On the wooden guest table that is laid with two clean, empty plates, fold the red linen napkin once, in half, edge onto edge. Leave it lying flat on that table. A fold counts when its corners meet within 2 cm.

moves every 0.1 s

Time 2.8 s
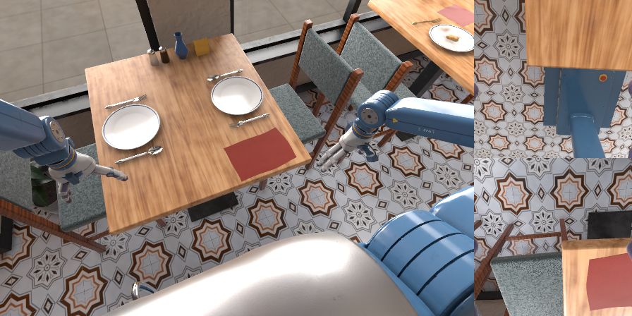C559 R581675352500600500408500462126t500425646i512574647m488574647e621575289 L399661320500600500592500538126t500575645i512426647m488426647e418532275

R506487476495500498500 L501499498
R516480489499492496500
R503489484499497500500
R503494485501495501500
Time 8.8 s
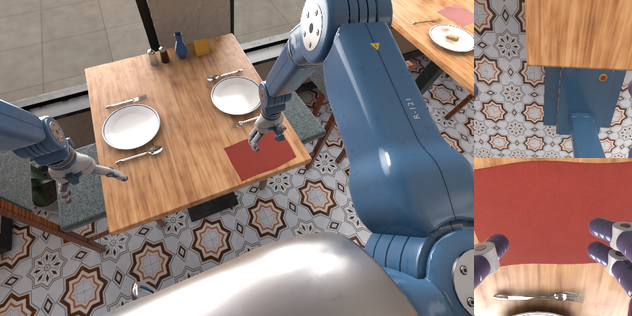C559 R521684373500600499411500455067t500454646i512538647m488538647e535553330 L399661320500600500592500538126t500575645i512426647m488426647e418532275

R498520504t500509500
R498519503t500499500i500498500m500498500
R498518503t500505499i500493499m500493499
R499516502t500504500i500499500m500499500
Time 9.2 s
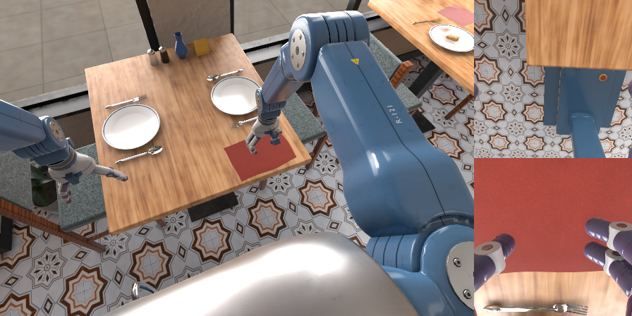C559 R519693375500600499411500455057t500460645i512533646m488533646e532562331 L399661320500600500592500538126t500575645i512426647m488426647e418532275

R500514501t500508499i500495499m500495499
R500513500t500503500i500502500m500502500
R501510499m500502500
R501508498
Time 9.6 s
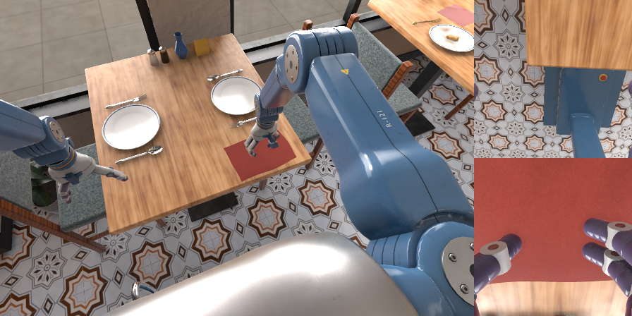C559 R519698376500600500411500455053t500464645i512534646m488534646e531569331 L399661320500600500592500538126t500575645i512426647m488426647e418532275

hold
R502500498
hold
hold
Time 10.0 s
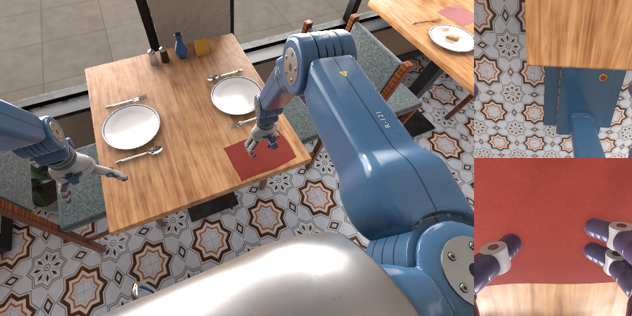C559 R519699376500600500411500455053t500464645i512534646m488535646e531570331 L399661320500600500592500538126t500575645i512426647m488426647e418532275

hold
hold
R501499498
hold
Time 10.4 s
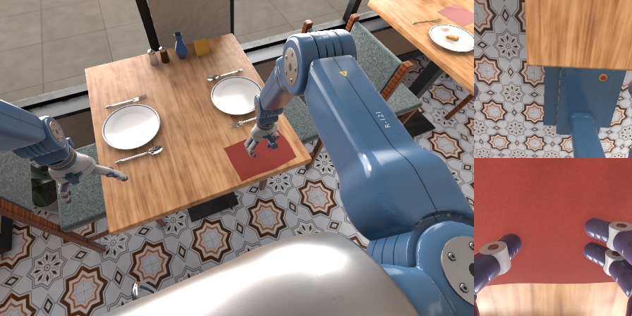C559 R519699376500600500411500455053t500464645i512534646m488535646e531570331 L399661320500600500592500538126t500575645i512426647m488426647e418532275

R501498498
hold
hold
hold
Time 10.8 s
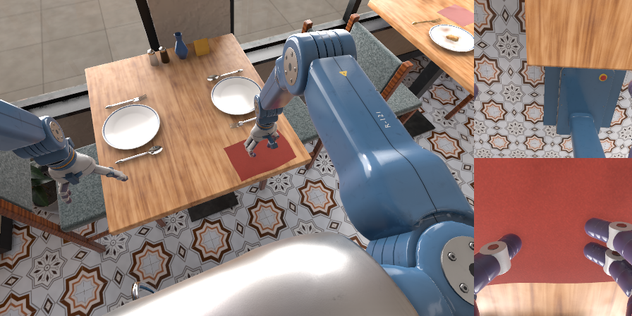C559 R519699376500600500411500455053t500464645i512534646m488535646e531570331 L399661320500600500592500538126t500575645i512426647m488426647e418532275

R501504498
R500509499
R500511499
R501511498
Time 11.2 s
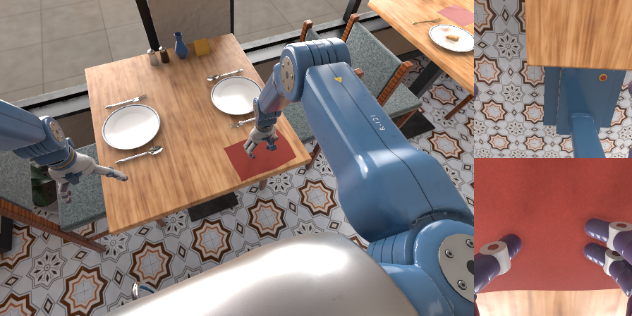C559 R518703377500600500411500455053t500464645i512535646m488535646e530573331 L399661320500600500592500538126t500575645i512426647m488426647e418532275

R501508498
R501506497
R501502498
R502500497500500500500
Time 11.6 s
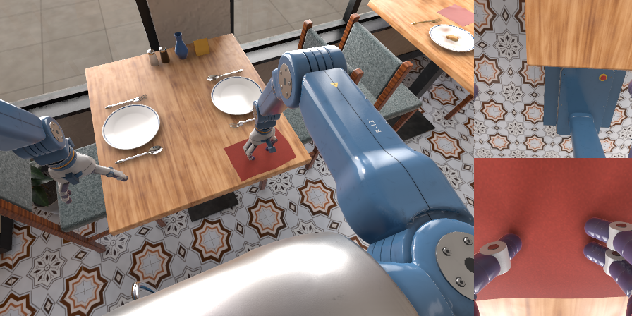C559 R518705377500600500411500455053t500464645i512534646m488535646e530577331 L399661320500600500592500538126t500575645i512426647m488426647e418532275

hold
hold
R502500498
R502501498
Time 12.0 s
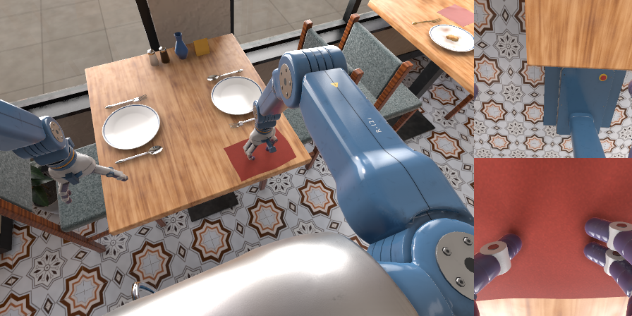C559 R518705377500600500411500455053t500464645i512535646m488535646e530577331 L399661320500600500592500538126t500575645i512426647m488426647e418532275

hold
Rt500499500
Rm500501501
Ri500501501
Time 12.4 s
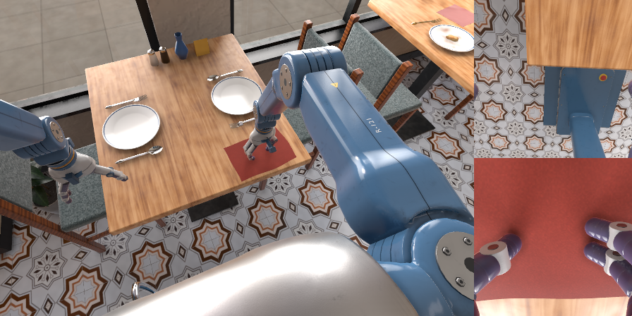C559 R518705377500600500411500455054t500464645i512535646m488535646e530577331 L399661320500600500592500538126t500575645i512426647m488426647e418532275

Rt500504500i500496500m500496500
R503502498i500495500m500495500
R504502499t500505500
R504502499t500505500i500495500m500495500
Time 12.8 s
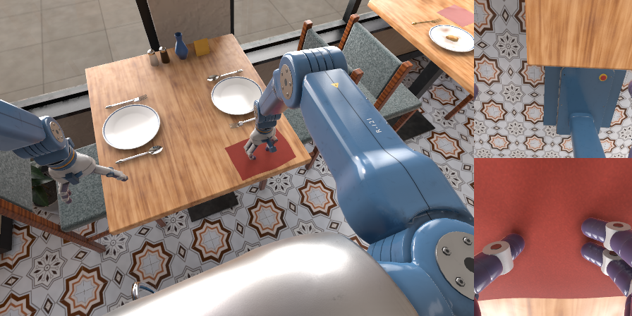C559 R519705377500600500411500455047t500467645i512532646m488532646e530577331 L399661320500600500592500538126t500575645i512426647m488426647e418532276

R505502499i500495500m500495500
R505502499t500505500
R505502499t500505500i500495500m500495500
R505502499
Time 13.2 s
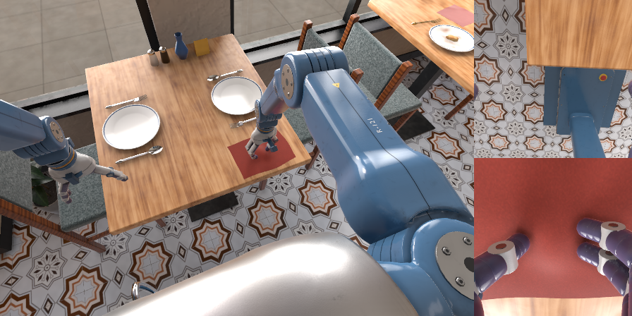C559 R520705378500600500411500455039t500472645i512527646m488528646e531577332 L399661320500600500592500538126t500575645i512426647m488426647e418532275

R505502499t500504500i500495500m500496500
R505502499t500504500i500496500m500496500
R505502499t500504500i500496500m500496500
R506502499t500504500i500496500m500496500
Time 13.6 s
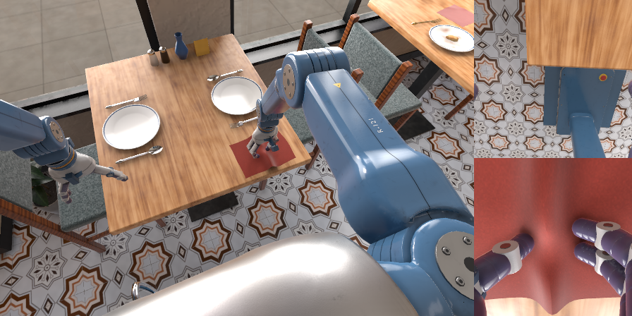C559 R521705378500600500411500455032t500476645i512524646m488526646e532578332 L399661320500600500592500538126t500575645i512426647m488426647e418532275

R506502499t500504500i500496500m500496500
R505502499t500504500i500496500m500495500
R505502499t500501500i500495500
R505502499t500498500m500501500
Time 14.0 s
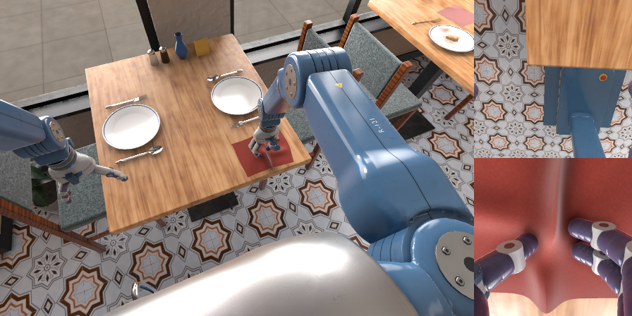C559 R522705379500600500411500455026t500479645i512520646m488523646e533578332 L399661320500600500592500538126t500575645i512426647m488426647e418532275

R505502499i500495500
R505502499i500495500
R506502499
R506501499i500496500
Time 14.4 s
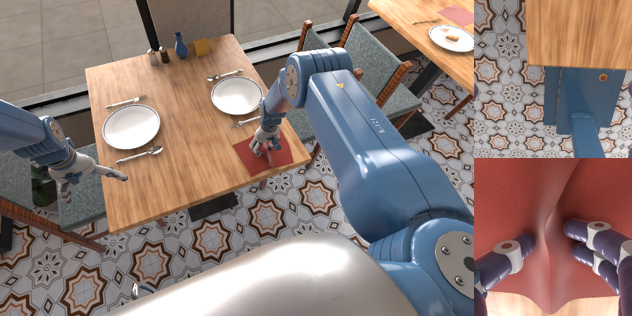C559 R523705379500600499411499455027t500476645i512517646m488524646e533578332 L399661320500600500592500538126t500575645i512426647m488426647e418532275

R506501499t500499501i500496501
R506501500i500496500
Ri500496500
R504502499t500499500i500495500
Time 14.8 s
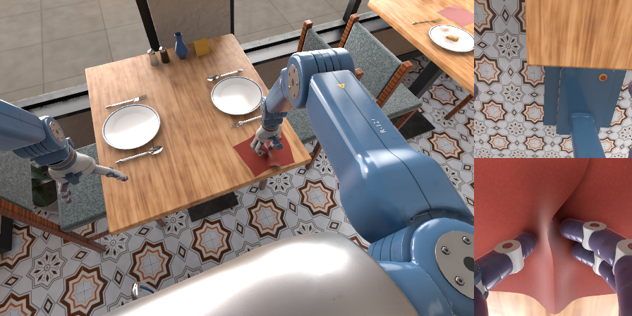C559 R524705380500600500411500455025t500477645i512514646m488524646e534578332 L399661320500600500592500538126t500575645i512426647m488426647e418532275

hold
Ri500496500
Ri500496500
Ri500496500
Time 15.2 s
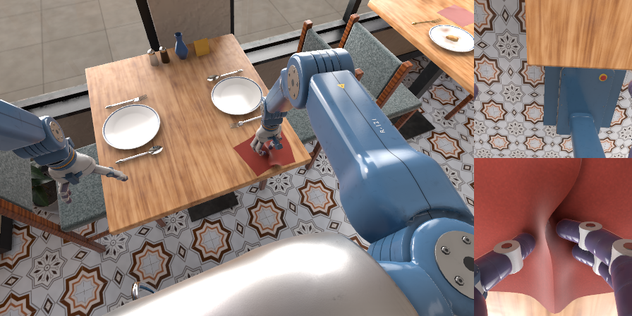C559 R524705380500600500411500455024t500476645i512510646m488524646e534578332 L399661320500600500592500538126t500575645i512426647m488426647e418532275

Ri500496500
Ri500496500
Ri500496500
Ri500496500
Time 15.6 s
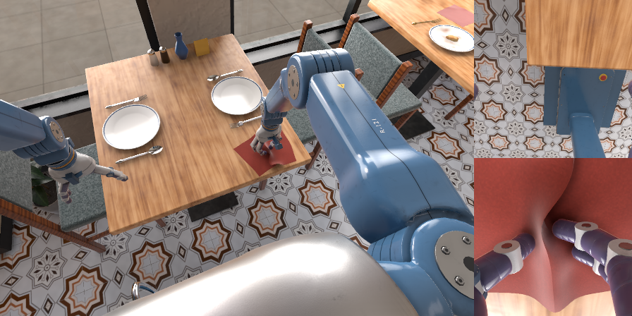C559 R524705380500600500411500455022t500476645i512507646m488524646e534578332 L399661320500600500592500538126t500575645i512426647m488426647e418532275

Rt500501500i500499500m500499500
Rt500505499i500498499m500497500
Rt500508498i500496498m500495499
R503501497
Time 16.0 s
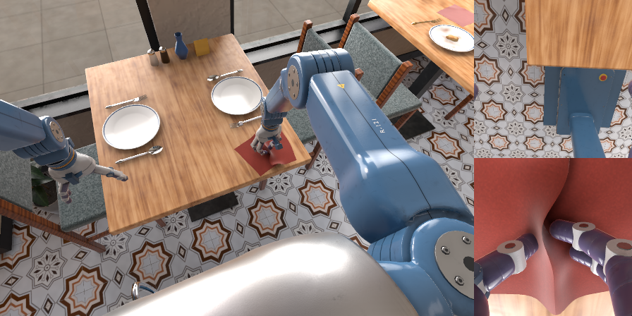C559 R524706380500600500411500455014t500481644i512505645m488521645e534578332 L399661320500600500592500538126t500575645i512426647m488426647e418532275

Rt500505499i500496499m500496500
Rt500503499m500497500
Ri500497500
Rt500504499i500496499m500496500
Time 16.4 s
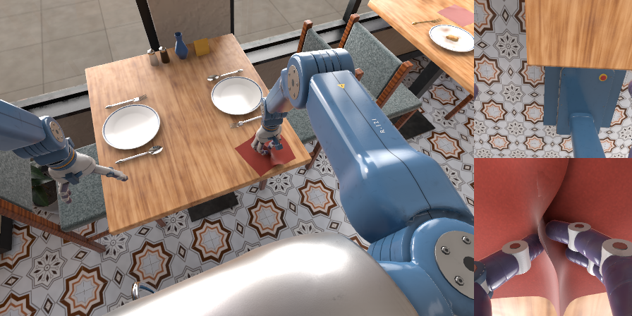C559 R524706380500600500411500455008t500485643i512502645m488518645e534578332 L399661320500600500592500538126t500575645i512426647m488426647e418532275

Rt500505499i500496499m500495500
Rt500505499i500496499
Rt500505499i500495499m500496500
Ri500495498m500497499
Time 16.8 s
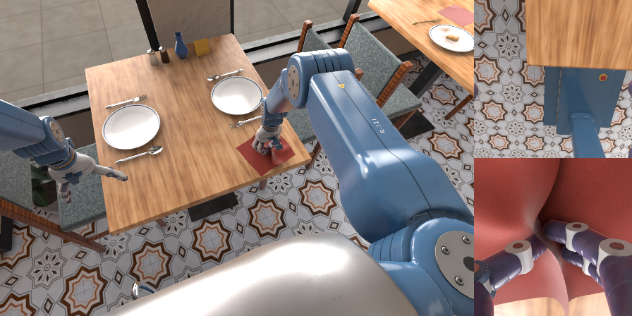C559 R524706380500600500411500455003t500487643i512500645m488513645e534578332 L399661320500600500592500538126t500575645i512426647m488426647e418532275

Rt500506498i500494498m500497499
Rm500497499
Rm500498500
R503499498
